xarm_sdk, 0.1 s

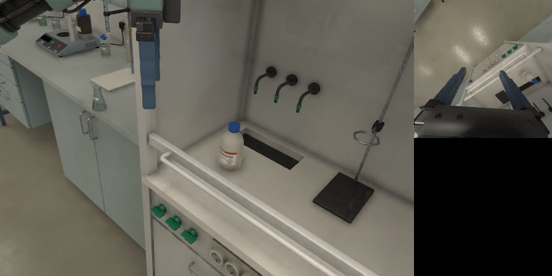R 465 -172 1445, 0 0 -100, 0 100 0, 80. Camera 511 -637 1676, 7 82 -57, 100 -5 6
arm.set_servo_cartesian([464.7, -172.3, 1444.6, -180.0, 0.1, -180.0])
arm.set_gripper_position(850)

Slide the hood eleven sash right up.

arm.set_servo_cartesian([464.5, -172.3, 1426.2, -180.0, 0.0, -180.0])
